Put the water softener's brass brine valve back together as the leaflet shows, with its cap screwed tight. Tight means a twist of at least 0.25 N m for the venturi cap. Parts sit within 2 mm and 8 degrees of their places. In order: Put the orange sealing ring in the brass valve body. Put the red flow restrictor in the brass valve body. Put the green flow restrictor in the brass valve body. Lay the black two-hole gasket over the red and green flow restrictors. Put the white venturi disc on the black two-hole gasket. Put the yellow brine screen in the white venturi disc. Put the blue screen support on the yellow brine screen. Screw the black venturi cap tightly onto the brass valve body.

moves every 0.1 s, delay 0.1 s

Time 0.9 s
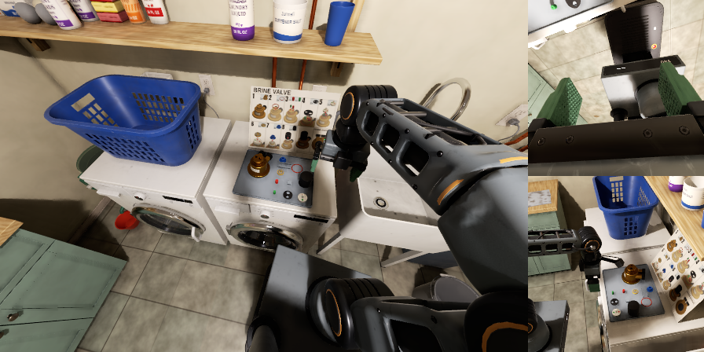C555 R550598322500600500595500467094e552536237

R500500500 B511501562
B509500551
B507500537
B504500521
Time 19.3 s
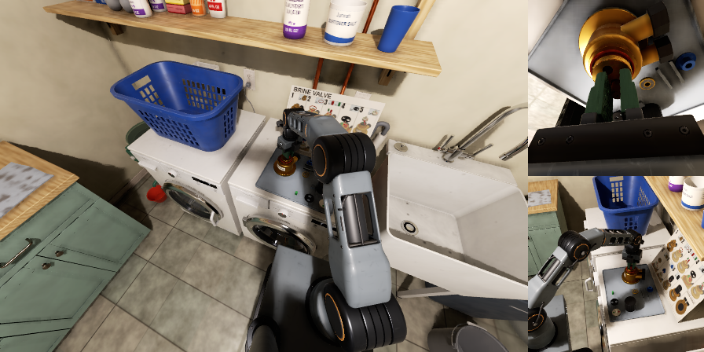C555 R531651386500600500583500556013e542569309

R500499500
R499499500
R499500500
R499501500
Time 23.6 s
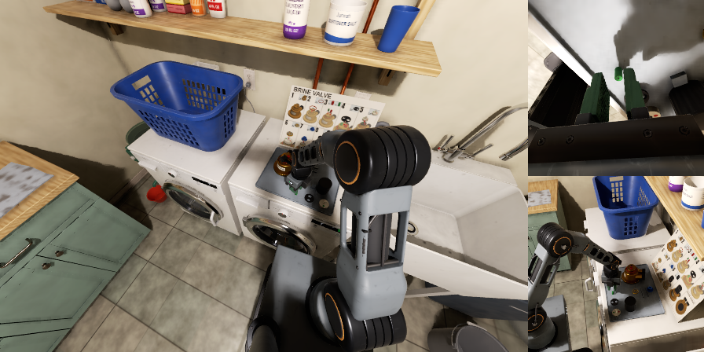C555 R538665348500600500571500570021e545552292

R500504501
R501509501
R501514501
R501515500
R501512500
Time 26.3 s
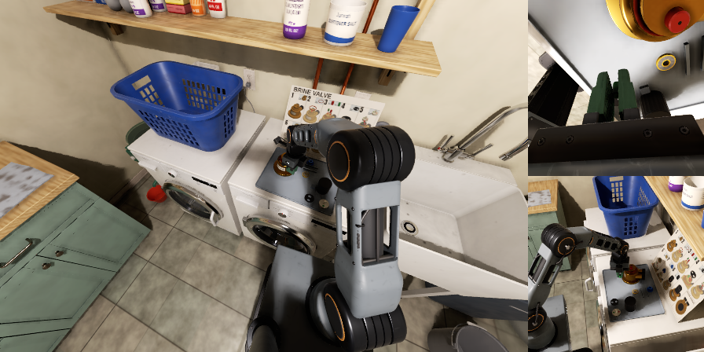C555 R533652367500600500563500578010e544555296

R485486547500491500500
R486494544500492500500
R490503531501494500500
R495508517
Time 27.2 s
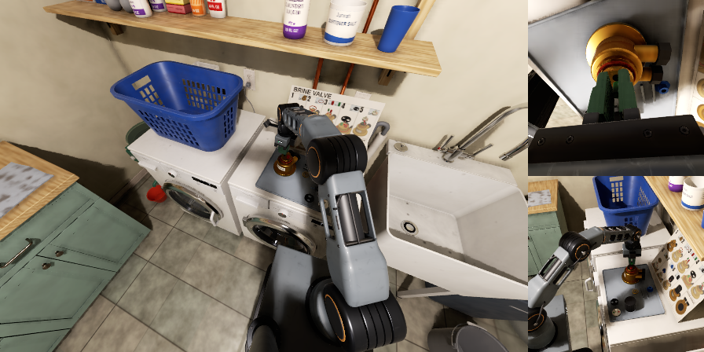C555 R526649389500600500551500586010e540571310

R500501500
R500501500
R500503500
R499505500
R499506500
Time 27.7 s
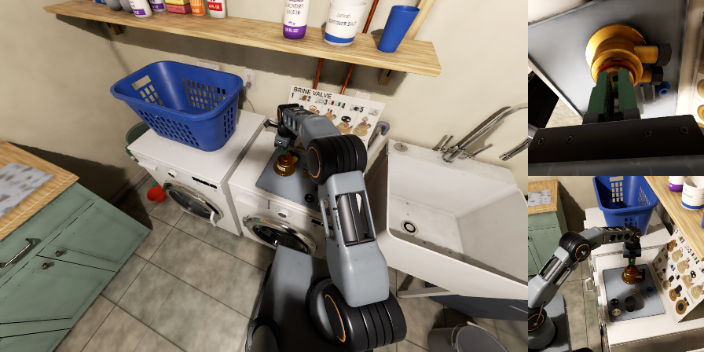C555 R526649389500600500551500586010e540571310

R500505500
R501505500
R500505500
R500506500
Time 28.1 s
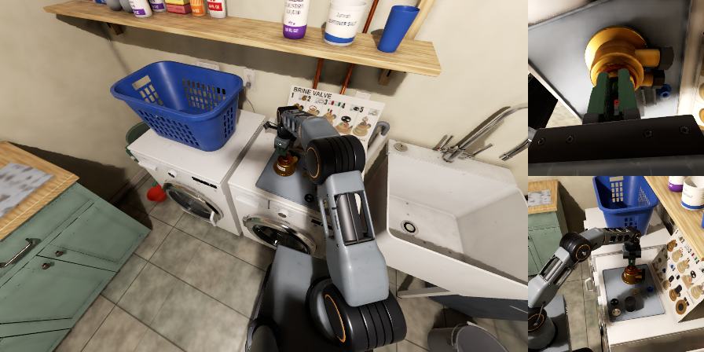C555 R526652389500600500551500586010e540572311

R500505500
R500504500
R500503500
hold
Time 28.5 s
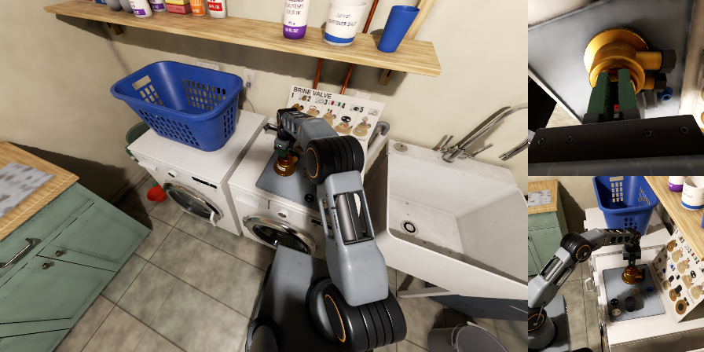C555 R526653389500600500551500586010e540573311

hold
R500500500
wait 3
R500500500500500500508
hold
hold
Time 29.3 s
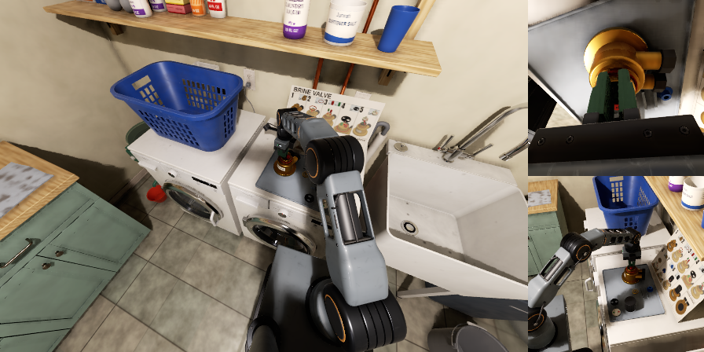C555 R526653389500600500551500586010e540573311

hold
hold
hold
R500493500
R501485497500498500534
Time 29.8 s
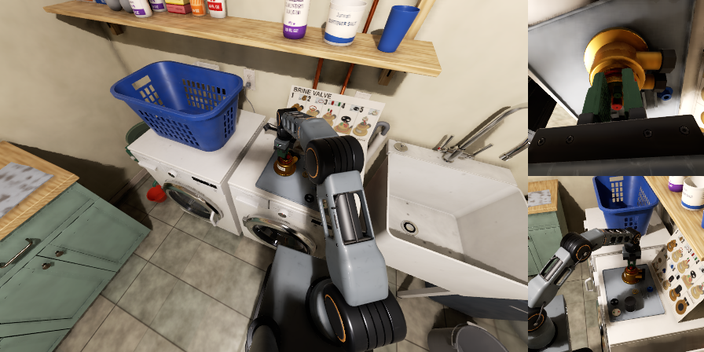C555 R526653389500600500551500586018e540573311

R507481487500491500500
R514483477500483500500
R518489471500477500500
R519497468500475500500
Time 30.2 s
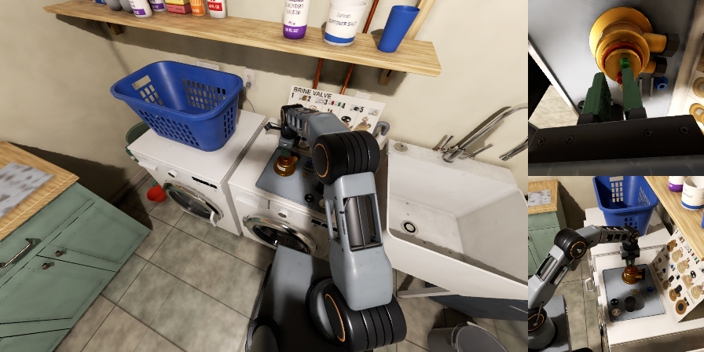C555 R530646382500600501535500594019e542565306

R519504467500474499500
R519507466499474499500
R519508466499474500500
R520510467500474500500
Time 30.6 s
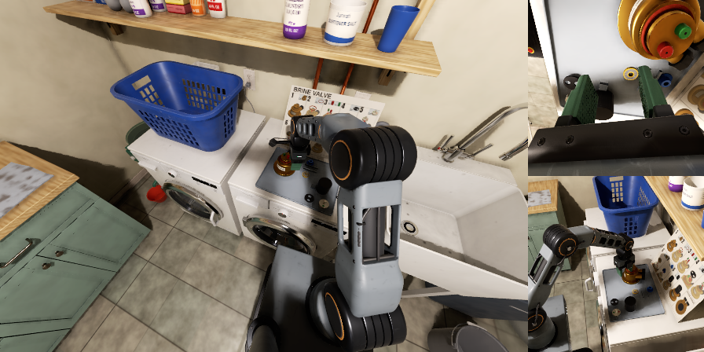C555 R538648368500600500497500600051e545555297

R520512467500474500500
R519514467499474500500
R519517468500474500500
R519521469500475500500
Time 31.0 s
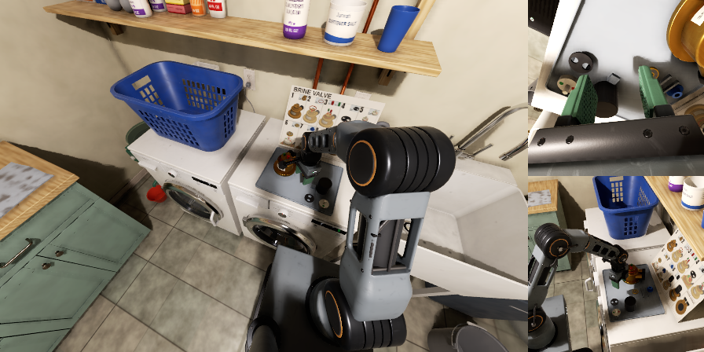C555 R546653353500600500459500591051e549549289

R518525471500477499500
R515526475500480499500
R509522484499487500500
R504516493499494500500
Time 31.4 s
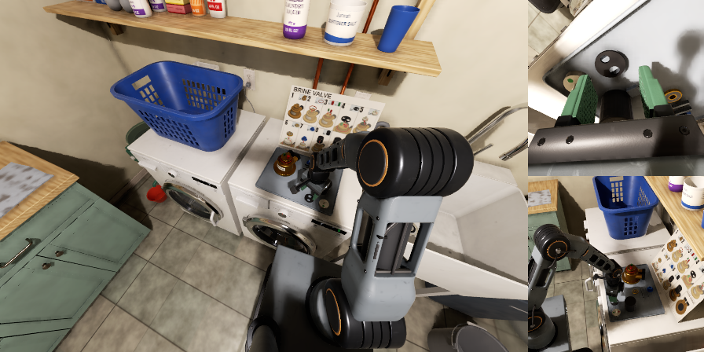C555 R553664342500600501433500574051e552548288

R501508498500498500500
hold
hold
hold
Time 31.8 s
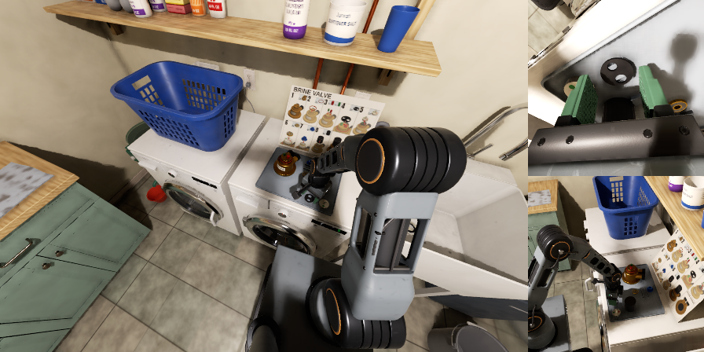C555 R554667341500600500430500572051e552549290

R500504501
R500509501
R500512500
R500512500
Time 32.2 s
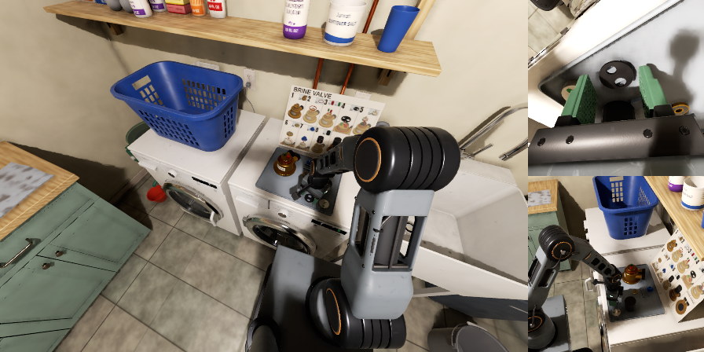C555 R554669341500600500430500572051e552550291

R500509500
R500506500
hold
hold
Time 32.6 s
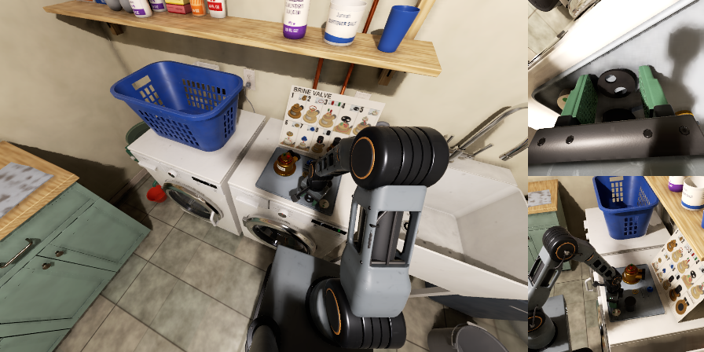C555 R554673341500600500430500572051e552552294

R500500500500500500486
hold
hold
hold
hold
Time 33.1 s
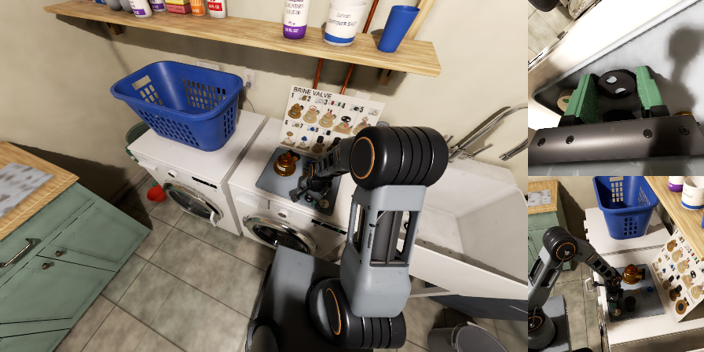C555 R554673341500600500430500572042e552552294

hold
hold
R500500500500500500495
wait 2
R499491502500502500500
R497481506500506500500
R492471515500518500500
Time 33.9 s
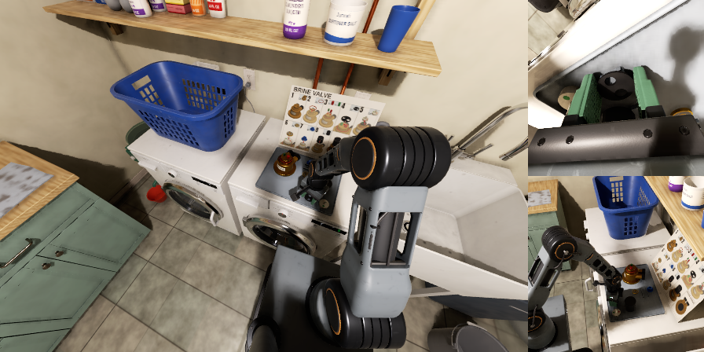C555 R553671342500600500432500573041e552552293

R487467525500530500500
R483470531500537500500
R482477533500539500500
R483482533500540500500
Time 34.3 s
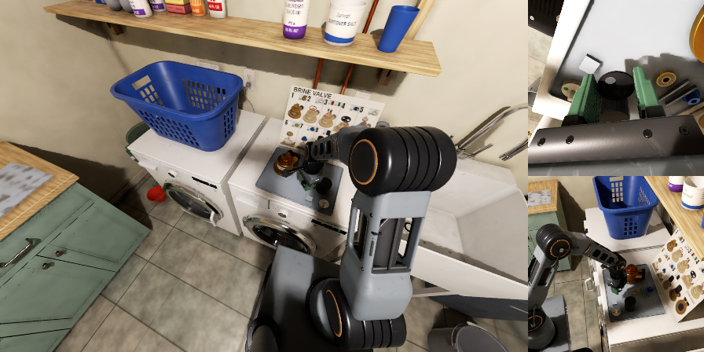C555 R547658352500600500471500596041e550550290

R483484533500541500500
R482487532500541500500
R482490533500541500500
R483491534501541500500
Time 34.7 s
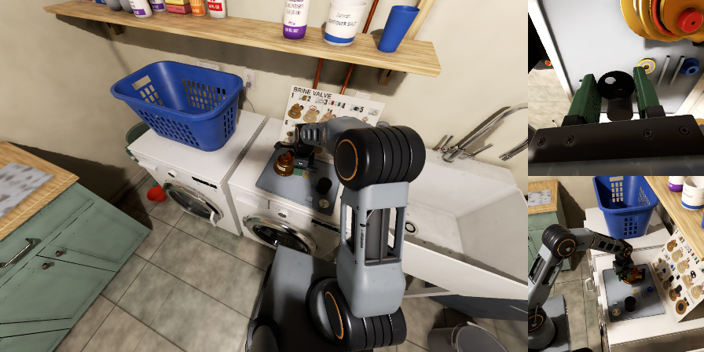C555 R540651366501600500531500595041e547554295

R483492534501540501500
R483494532500538501500
R485497529500534500500
R489500522501524500500
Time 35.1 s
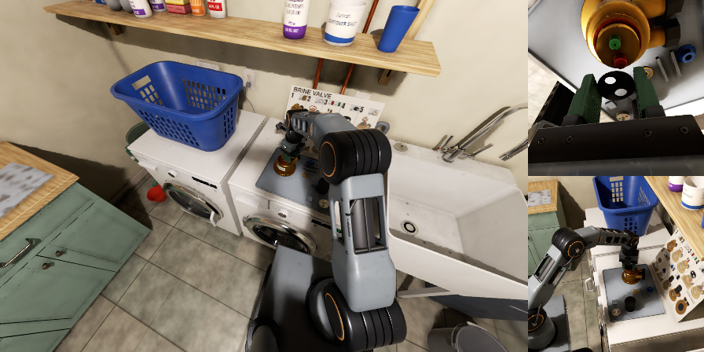C555 R532648381500600499578500563041e544562304

R493502513501515500500
R497502506500507500500
R499500502500502500500
hold
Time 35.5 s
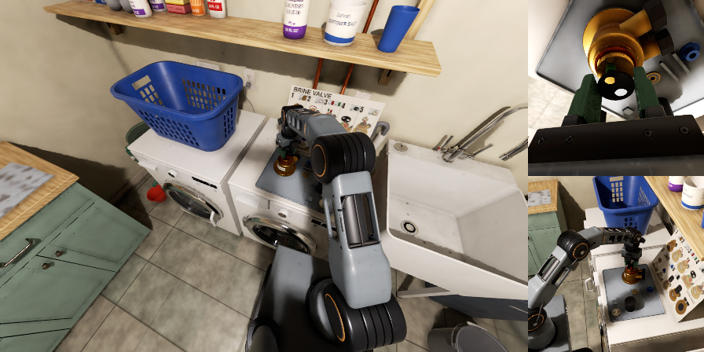C555 R529649386500600500589500546041e542568308

hold
hold
R500501500500501500500
R500502500500502500500
R500503500500502500500
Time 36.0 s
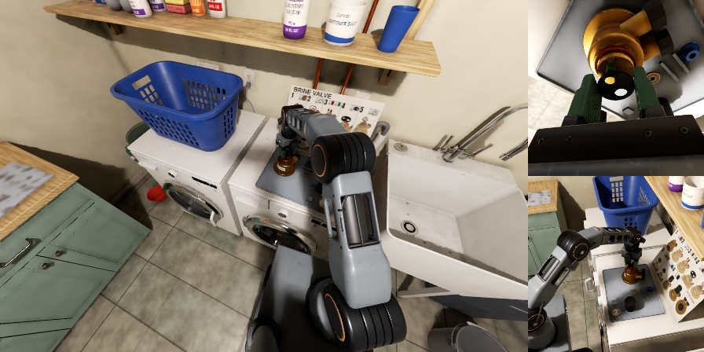C555 R529649386500600500589500546041e542568308

R500504499500502500500
R501505499
R500505500
R500504501
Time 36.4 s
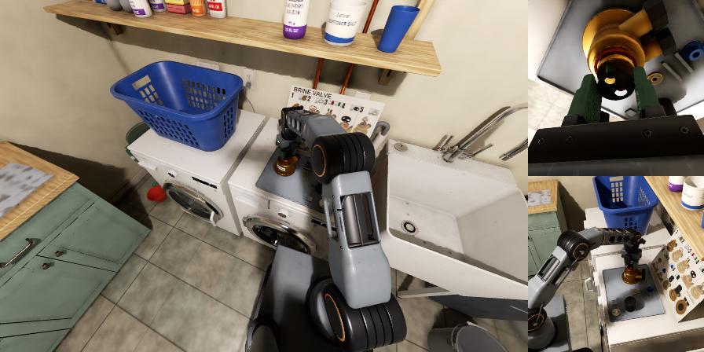C555 R529650386500600500590500544041e542568308

R500504501
R500504500
R500504500
R500504500
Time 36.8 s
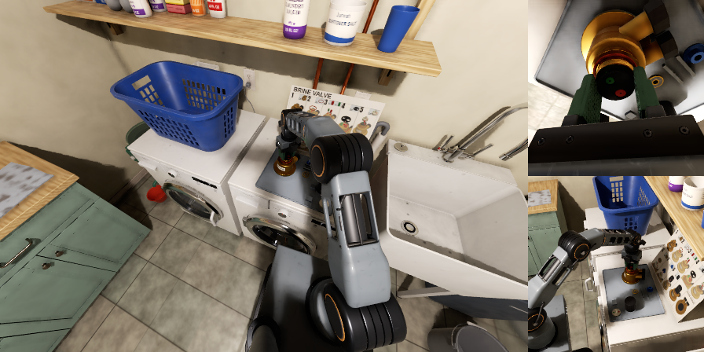C555 R529652386500600500590500544041e542569309

R500503500
hold
R500501500
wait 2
R500501500500500500514
R500501500500500500510
hold
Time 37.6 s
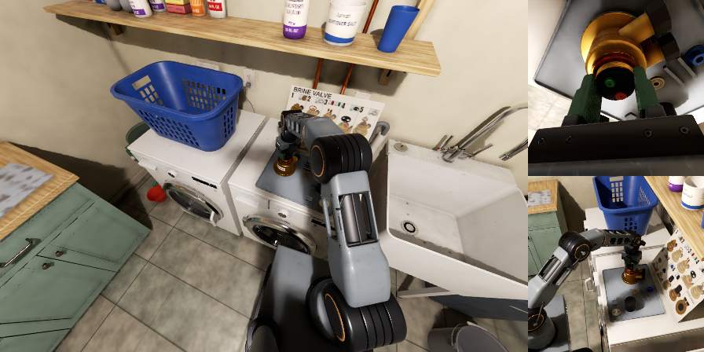C555 R529653386500600500590500544041e542570309

hold
hold
hold
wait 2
R500491500
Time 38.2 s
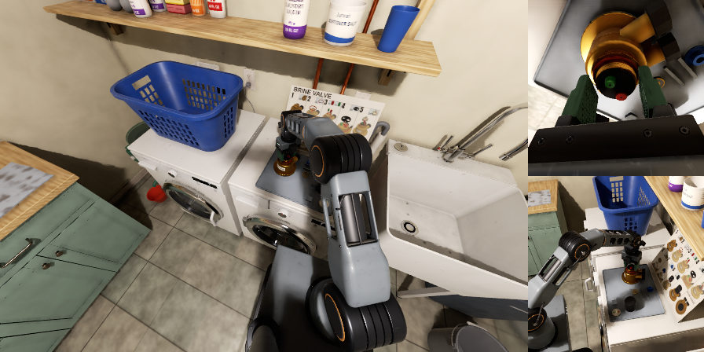C555 R529654386500600500590500544051e542570309

R502482498500499500469
R509474488500496500500
R518473476500492500500
R526483466500489500500
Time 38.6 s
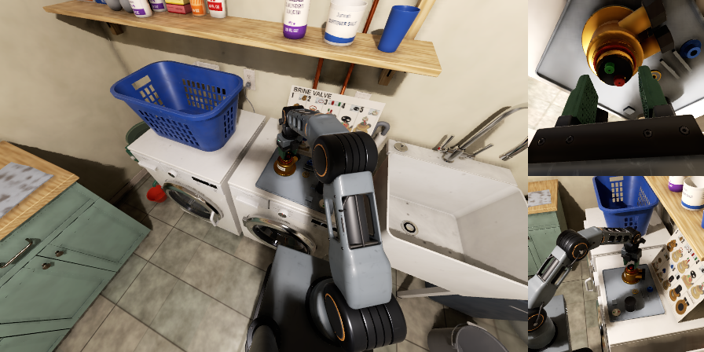C555 R531647384500600500589500546051e543566306

R530497460500487500500
R532507458499486500500
R531511456499486500500
R530515456500486500500
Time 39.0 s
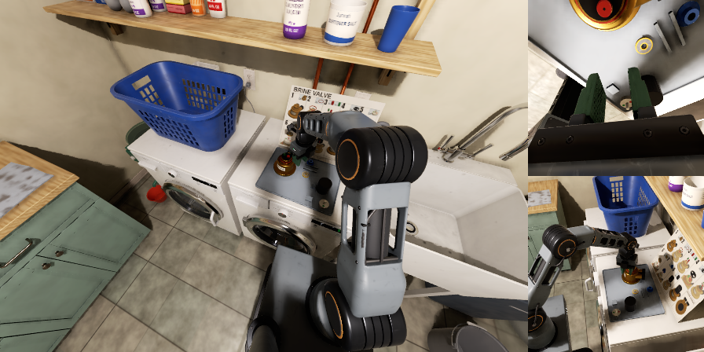C555 R543644368500600500579500561025e548553294

R530517458500486499500
R530519459499486499500
R528520460499487500500
R526521463500488500500
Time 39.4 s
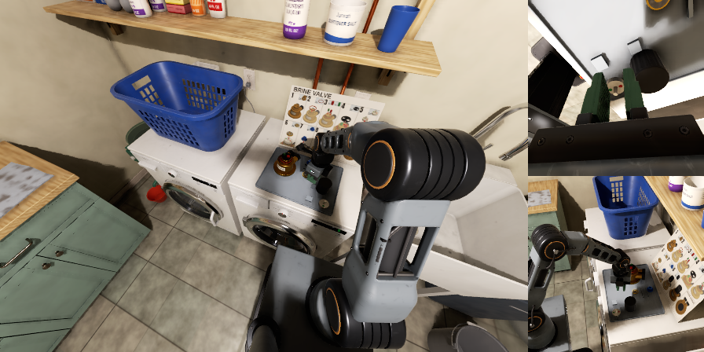C555 R556651349500600500564500577020e553546285

R523521468500490500500
R516518478500493500500
R508513488500496499500
R503507495
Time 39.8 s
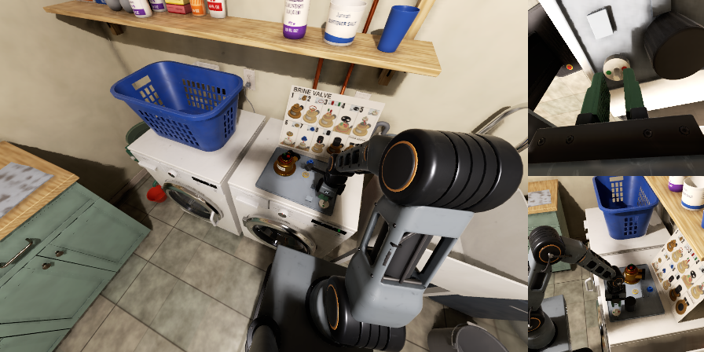C555 R565660336499600501552500585020e557545282

hold
hold
hold
R500503501
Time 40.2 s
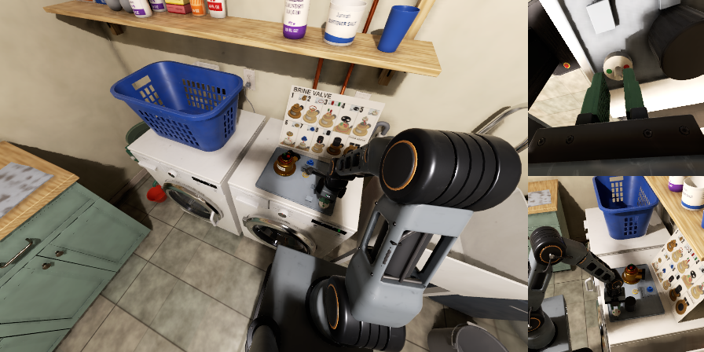C555 R566662335500600501551499586020e558545283

R500507501
R500512501
R500515501
R500515501
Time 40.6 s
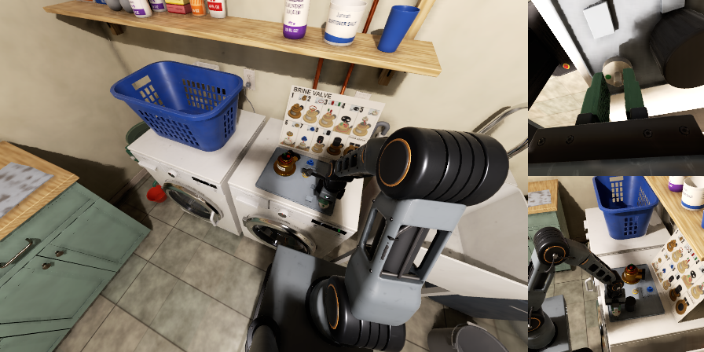C555 R566666335500600500551499586020e558547285

R500513501
R500509500
R500504500
R500501500
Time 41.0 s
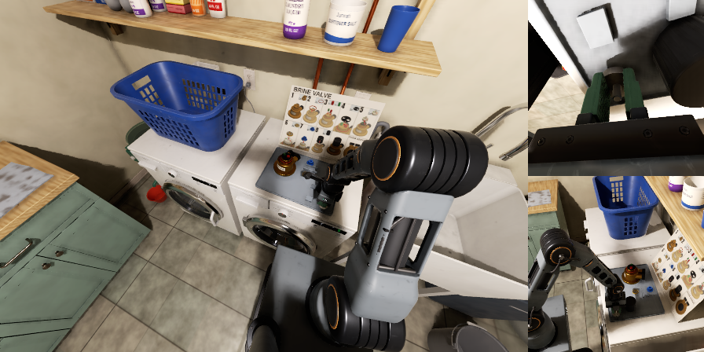C555 R566671335500600500551499586020e559549289

hold
R500500500499500500488
hold
hold
hold
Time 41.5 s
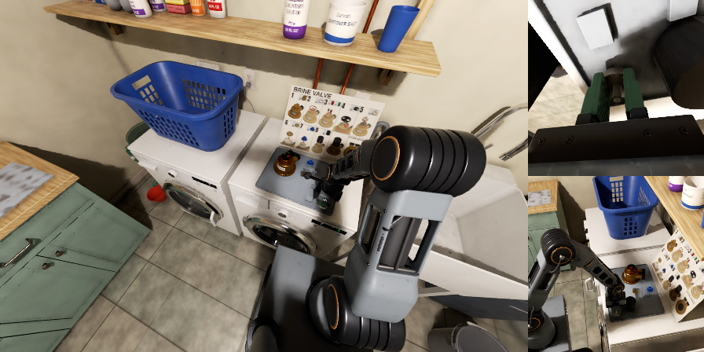C555 R566671335500600500551500586020e559550290

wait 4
R500500500500500500497
hold
hold
R499492502500502500500
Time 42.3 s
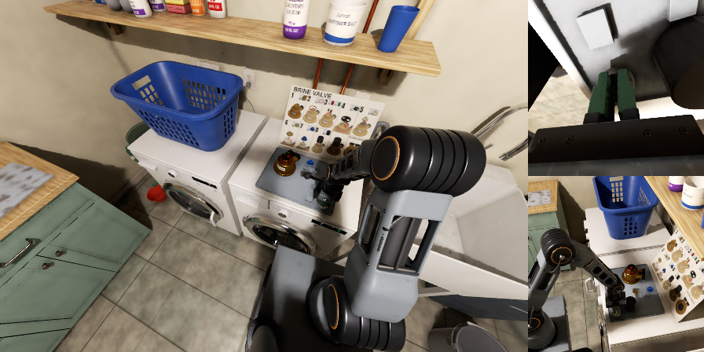C555 R566671335500600500551500586008e559550290

R497482505500506500500
R491472515500516500500
R484467525500525500500
R479471531500531500500
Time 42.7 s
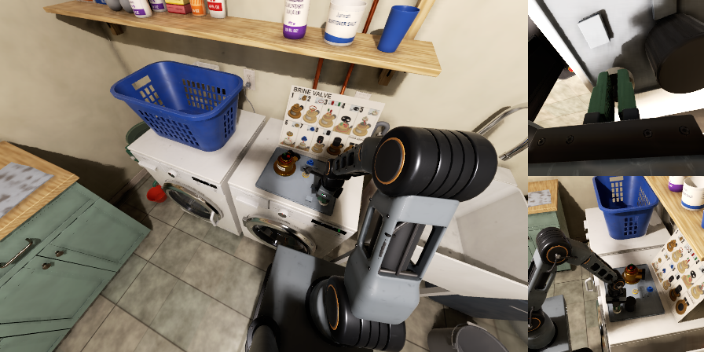C555 R564664338501600500561500579008e557547286

R476477533500534500500
R476482533500535501500
R477484533501535501500
R477486533501535500500
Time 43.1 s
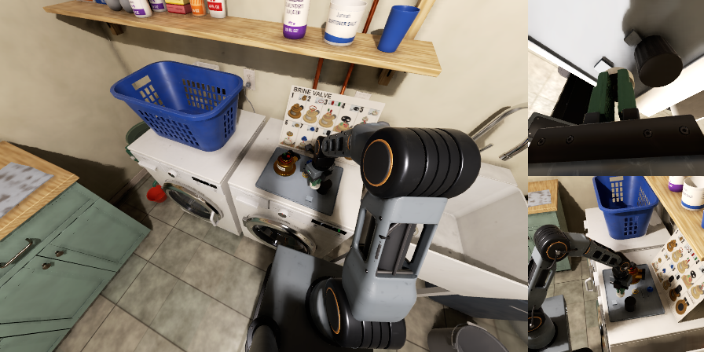C555 R554653352500600499591500542008e553548288

R476487534500535500500
R477489534500535500500
R479490533500535500500
R479491533500535501500
